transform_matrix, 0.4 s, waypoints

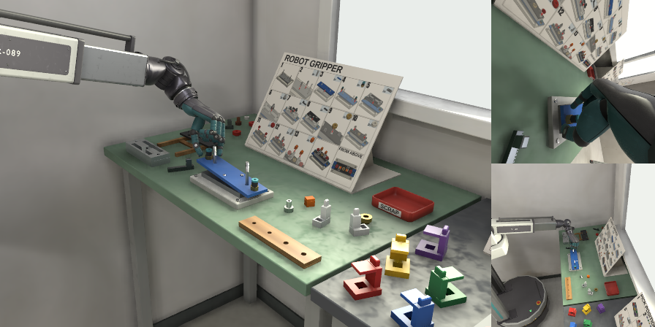R 659 -192 67, -36 -25 -90, 48 -88 5, 17, tips 15 22 122, 15 72 123, 6 36 87, -8 31 78, -18 32 70. Base. Camera -281 -968 529, 76 53 -38, 58 -82 0
matrix: 0.801 0.477 -0.362 0.659 0.410 -0.877 -0.249 -0.192 -0.436 0.051 -0.898 0.067; gripper: 0.017; thumb: 0.015 0.022 0.122; index: 0.015 0.072 0.123; middle: 0.006 0.036 0.087; ring: -0.008 0.031 0.078; little: -0.018 0.032 0.070
base: 0.000 0.000 0.000

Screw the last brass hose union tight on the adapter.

matrix: 0.801 0.477 -0.362 0.655 0.410 -0.877 -0.249 -0.191 -0.436 0.051 -0.898 0.061; gripper: 0.019; index: 0.015 0.073 0.123; middle: 0.006 0.036 0.086; ring: -0.009 0.031 0.077
